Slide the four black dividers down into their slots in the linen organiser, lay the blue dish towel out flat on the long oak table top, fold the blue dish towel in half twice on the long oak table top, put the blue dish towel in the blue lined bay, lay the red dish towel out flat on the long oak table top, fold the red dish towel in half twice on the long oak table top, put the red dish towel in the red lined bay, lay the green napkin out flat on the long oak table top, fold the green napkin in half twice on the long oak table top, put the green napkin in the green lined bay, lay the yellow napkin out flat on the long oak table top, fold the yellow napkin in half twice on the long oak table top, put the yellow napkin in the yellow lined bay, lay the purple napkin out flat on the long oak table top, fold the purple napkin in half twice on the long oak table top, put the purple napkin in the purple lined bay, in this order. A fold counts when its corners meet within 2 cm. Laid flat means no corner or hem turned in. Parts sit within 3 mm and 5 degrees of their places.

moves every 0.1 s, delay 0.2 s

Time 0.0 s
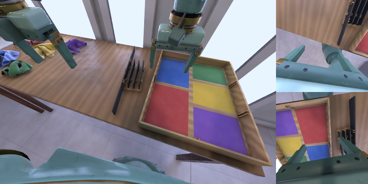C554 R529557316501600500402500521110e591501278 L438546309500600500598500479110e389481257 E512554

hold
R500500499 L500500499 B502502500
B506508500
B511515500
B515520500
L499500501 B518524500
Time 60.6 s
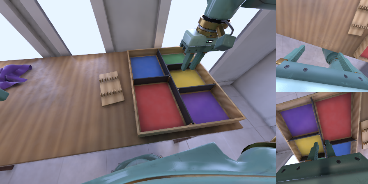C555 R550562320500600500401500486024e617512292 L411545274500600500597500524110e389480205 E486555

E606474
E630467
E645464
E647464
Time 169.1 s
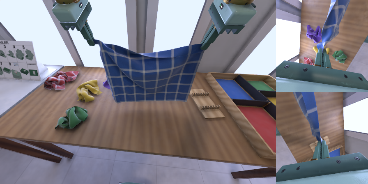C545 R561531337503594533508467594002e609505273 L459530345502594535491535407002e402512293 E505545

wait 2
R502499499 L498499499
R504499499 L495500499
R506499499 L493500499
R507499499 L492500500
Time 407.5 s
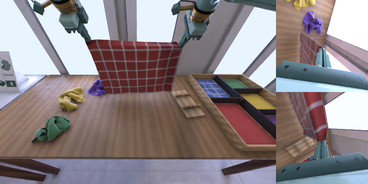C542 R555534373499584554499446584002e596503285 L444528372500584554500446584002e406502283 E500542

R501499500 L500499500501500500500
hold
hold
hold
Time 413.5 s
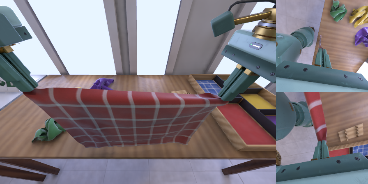C542 R555541289500600500499500600002e620500260 L444532288500600500499500600002e382500257 E500542

hold
hold
hold
hold
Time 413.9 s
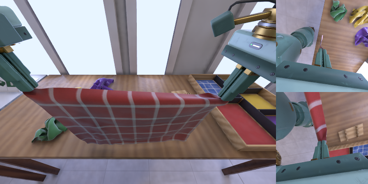C542 R555541289500600500499500600002e620500260 L444532288500600500499500600002e382500257 E500542

hold
hold
hold
hold
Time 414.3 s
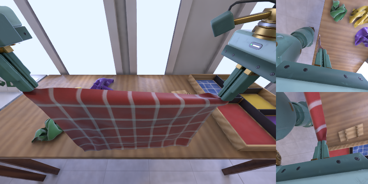C542 R555541289500600500499500600002e620500260 L444532288500600500499500600002e382500257 E500542

hold
hold
hold
hold
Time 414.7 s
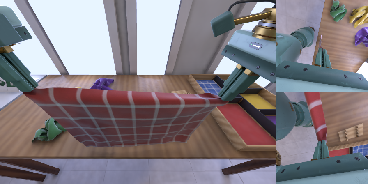C542 R555541289500600500499500600002e620500260 L444532288500600500499500600002e382500257 E500542

hold
hold
hold
hold
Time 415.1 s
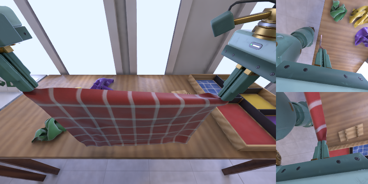C542 R555541289500600500499500600002e620500260 L444532288500600500499500600002e382500257 E500542

hold
hold
hold
hold
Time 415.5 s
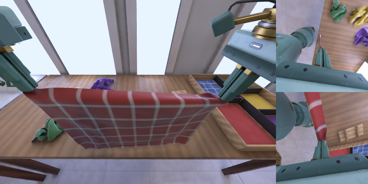C542 R555541289500600500499500600002e620500260 L444532288500600500499500600002e382500257 E500542

hold
R501503500 L500503499
R501508500 L500508500
R501515503 L500514503
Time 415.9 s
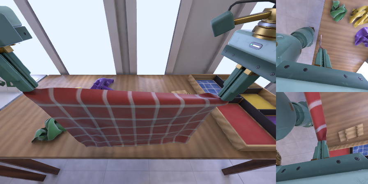C542 R555541289500600500499500600002e620500260 L444532288500600500499500600002e382500257 E500542

R500519507 L499518508
R500519513 L499518514
R501517518 L499515519
R501515521 L500514521501500500500
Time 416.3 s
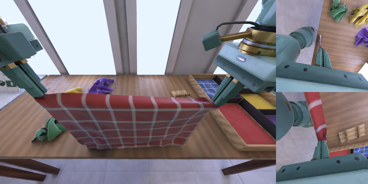C542 R555548291500600500499500600002e620503262 L444539290500600500499500600002e382503258 E500542

R500515521502500500500 L500515520502500500500
R500515521503500499500 L499515520503500500500
R500516520503500499500 L499515521503500500500
R500517521503500500500 L500516521503500500500
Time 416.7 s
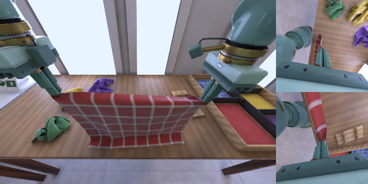C542 R555555300500600501499499600002e619506266 L444546299501600501499499600002e382505262 E500542

R500517521e496504508 L500517520503500501500
R500518520503500500500 L499518518503500501500
R500518519504500500500 L499519517503500500500
R500519518504500500500 L500520517503500500500
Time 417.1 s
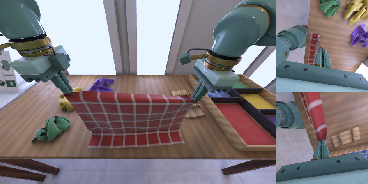C542 R555562309500600504499496600002e617508270 L444553308500600505499495600002e383508266 E500542

R500519519503500500500 L501520517503500500500
R500519519503500500500 L501520517504500500500
R500518518504500500500 L500519516504500500500
R500518518504500500500 L499519516504500500500
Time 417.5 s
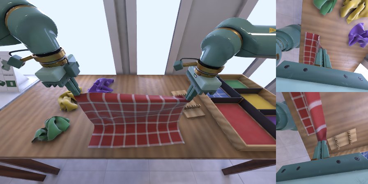C542 R554571318500600508499492600002e616512274 L444562316500600509499491600002e384512270 E500542

R500519517503500500500 L499519517503500500500
R500519517503500500500 L500519518503500500500
R500519517504500500500 L500518518504500500500
R500518518504500500500 L500519517504500500500
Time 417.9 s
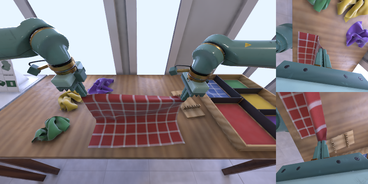C542 R554580325500599513499487599002e615516278 L444571323500599513499487599002e385517273 E500542

R500518518504500500500 L499519517504500500500
R500518517503500500500 L499520518503500500500e505505507
R501518515503500500500 L499519519503500501500e506506508
R501518515504500500500 L500518518504500501500e505509508
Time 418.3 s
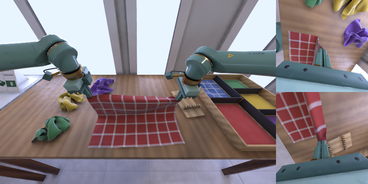C542 R554588333500598517499483598002e613520281 L444579331501598518499482598002e386521276 E500542

R501518515504500500500 L500517518504500500500
R500517515503500500500 L499517519503500500500
R500517515503500500500 L499517519503500500500
R500518515504500500500 L500518518504500500500
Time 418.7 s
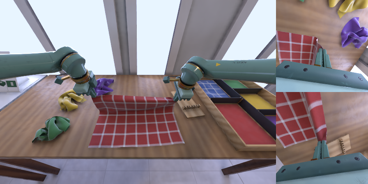C542 R554597340500598522499478598002e611525284 L444588339500598522499478598002e389525280 E500542

R500518516504500500500 L500518518504500500500
R500518516503500500500 L499519518504500500500
R500518516503500500500 L500519518
R501517515504500500500 L500518518503500500500
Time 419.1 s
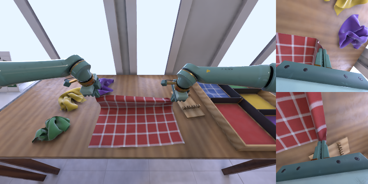C542 R554605347500597526499474597002e608530287 L443596347500597526499474597002e391529284 E500542

R501515514 L500516517504500500500
R500511510502500500500 L500512512
R500506507502500500500 L500507508
R500502503 L500502504
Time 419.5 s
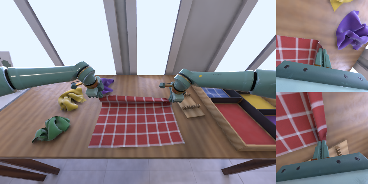C542 R554612353500596529499471596002e605535290 L444604355501596530500470596002e394534287 E500542

hold
hold
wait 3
R500500501 L499500502501500501500
R500500504501500500500 L499502505
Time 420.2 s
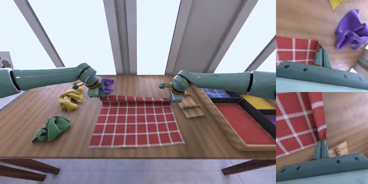C542 R554613354500595530499470595002e604537291 L444606356501595530500470595002e396536288 E500542

R500500508502500500500 L500505509502500500500
R501499511 L501506513
R501500512502500499500 L500506515502500500500
R501501513 L499507515502500500500
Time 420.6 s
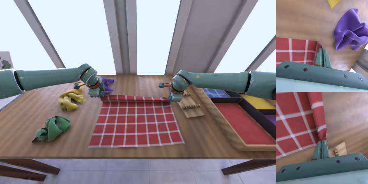C542 R554614357499595531499469595002e604537291 L443607359500595532500468595002e397537289 E500542

R500502513503500500500 L499507515503500500500
R500502513 L500507516503500500500
R501502513503500500500 L500507515503500500500
R501502513 L499506514503500500500
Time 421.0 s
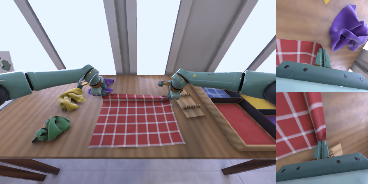C542 R554615363500594534499466594002e601539293 L443611366500594534500466594002e401540291 E500542

R500501509502500500500 L499505510
R500500505 L500503506
R501500502 L500501502501499501500
hold
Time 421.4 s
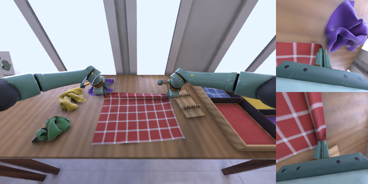C542 R554616367500593536499464593002e599541294 L443614372501593536500464593002e404543293 E500542

hold
hold
R500500501 L500500500500500500500
R501501502 L501502501499500500500
R502503504498500500500 L502505503498500500500
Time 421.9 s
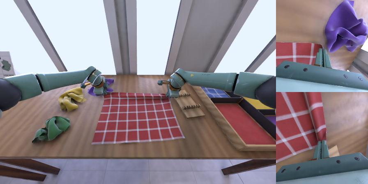C542 R554616368500593537499463593002e598541294 L443614372500593537499463593002e405543294 E500542

R504505506497500500500 L504507504498500500500
R505506508497501499500 L504507504497500500500
R504506508497500499500 L504507504497500500500
R503507507496500500500 L503508504497500501500
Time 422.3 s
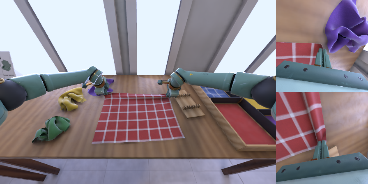C542 R555617370499594534499466594002e596542295 L444616373500594534499466594002e408545295 E500542

R502508506496500500500 L502509504496500501500
R501508506496500500500 L501509504496500500500
R500508505496500500500 L500508503496500500500
R499506503 L499507502497500500500
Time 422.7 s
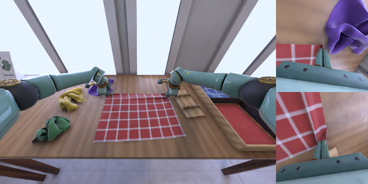C542 R557621373500596528499472596002e591545297 L446620375500596529500471596002e414547298 E500542

R500504502499500499500 L499507501498500501500
hold
hold
hold
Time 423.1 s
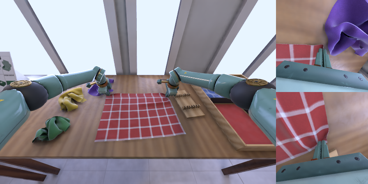C542 R556623375500597524499476597002e586548299 L446622377500597525500475597002e418549300 E500542

R500501501500500500516 L498505500499500500514
hold
R500503499
hold
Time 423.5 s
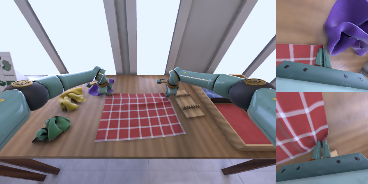C542 R556623376500597524499476597018e586547299 L446622377500597524500476597010e419549300 E500542

hold
hold
R500500500 L501499500
R500495500 L501496500
R500488500 L501490500
